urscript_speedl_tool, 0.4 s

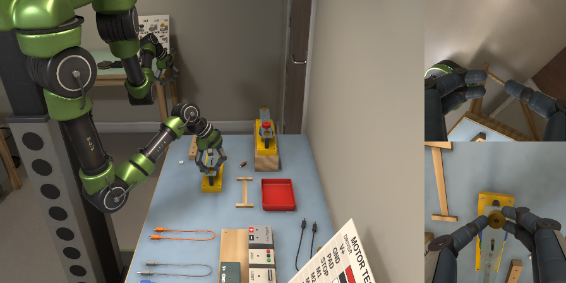R -44 753 1078, 0 100 1, -99 0 -14, 17, tips 0 -18 145, 12 17 147, -12 16 147. L -268 710 1789, 0 100 0, 89 0 46, 22, tips 0 20 130, 12 -19 130, -12 -19 131. Base. Camera 851, -3 51 86, 100 5 0

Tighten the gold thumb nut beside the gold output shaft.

speedl(in_tool([0.001, 0.000, 0.000, 0.00, -0.01, 0.64]), a=5) # right
rq_move(250) # right
set_thumb([0.000, 0.000, 0.000]) # right
set_index([0.000, 0.000, 0.000]) # right
set_middle([0.000, 0.000, 0.000]) # right
speedl(in_tool([0.000, 0.000, 0.000, 0.00, 0.00, 0.00]), a=5) # left
rq_move(210) # left
set_thumb([0.000, 0.000, 0.000]) # left
set_index([0.000, 0.000, 0.000]) # left
set_middle([0.000, 0.000, 0.000]) # left
set_base([0.000, 0.000, 0.000])
